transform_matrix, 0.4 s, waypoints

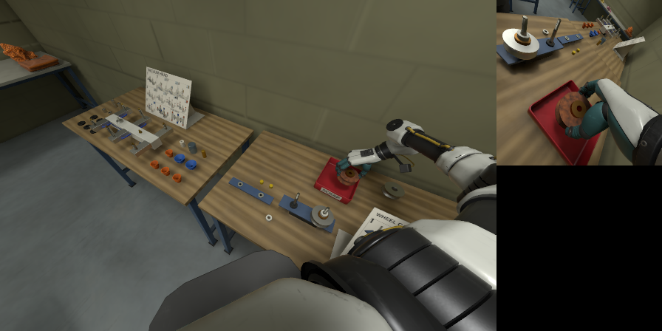R 309 -598 108, 0 0 -100, 60 80 1, 66, tips 16 4 125, 24 87 125, 6 84 126, -11 43 56, -22 42 51. Base. Head -22 50. Camera 64 -36 692, 59 -24 -77, -37 -93 0
matrix: -0.798 0.603 0.004 0.309 0.603 0.798 0.004 -0.598 0.000 0.006 -1.000 0.108; gripper: 0.066; thumb: 0.016 0.004 0.125; index: 0.024 0.087 0.125; middle: 0.006 0.084 0.126; ring: -0.011 0.043 0.056; little: -0.022 0.042 0.051
base: 0.000 0.000 0.000
head: -0.384 0.872

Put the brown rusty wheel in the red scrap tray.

matrix: -0.789 0.614 0.003 0.309 0.614 0.789 0.004 -0.599 0.000 0.005 -1.000 0.110; gripper: 0.052; thumb: 0.017 0.039 0.120; index: 0.022 0.069 0.124; middle: 0.006 0.067 0.121; ring: -0.011 0.043 0.055; little: -0.021 0.041 0.052
base: -0.058 -0.045 0.123
head: -0.380 0.872
